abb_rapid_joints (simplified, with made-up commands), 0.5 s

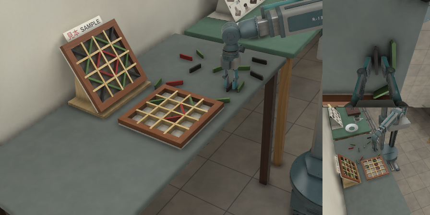R joints 58 78 17 20 0 -78 119, 307 -413 21, 0 0 -100, -6 100 0, 24. Torso joints 646. Camera 1592 309 910, -63 -54 -56, -61 79 -9
MoveAbsJ [58.1,78.3,17.4,20.4,0.1,-78.5,118.6], v10, fine, tool0;
g_MoveTo 23.9;
Set_torso [646.3];

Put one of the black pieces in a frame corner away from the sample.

g_MoveTo 0.0;
